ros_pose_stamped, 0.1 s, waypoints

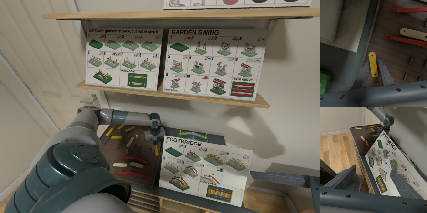R 393 -60 344, -1 71 -71, 100 1 0, 113. L 453 399 25, -6 -8 -99, -81 58 0, 31. Base. Head 42 36. Camera 120 60 748, 60 54 -59, 67 -74 0
right_pose: {position: {x: 0.3927, y: -0.0604, z: 0.3437}, orientation: {x: -0.651, y: -0.655, z: -0.268, w: 0.273}}
right_gripper: {position: 0.1126}
left_pose: {position: {x: 0.4532, y: 0.3986, z: 0.0247}, orientation: {x: 0.456, y: -0.889, z: 0.024, w: 0.046}}
left_gripper: {position: 0.0306}
base: {forward: 0.0000, left: 0.0000, turn_left: 0.000}
head: {pan: 0.732, tilt: 0.629}

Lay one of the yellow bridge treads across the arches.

right_pose: {position: {x: 0.3925, y: -0.0610, z: 0.3436}, orientation: {x: -0.653, y: -0.657, z: -0.266, w: 0.267}}
left_pose: {position: {x: 0.4534, y: 0.3986, z: 0.0206}, orientation: {x: 0.455, y: -0.889, z: 0.024, w: 0.045}}
base: {forward: 0.0002, left: -0.0004, turn_left: -0.001}
head: {pan: 0.716, tilt: 0.631}
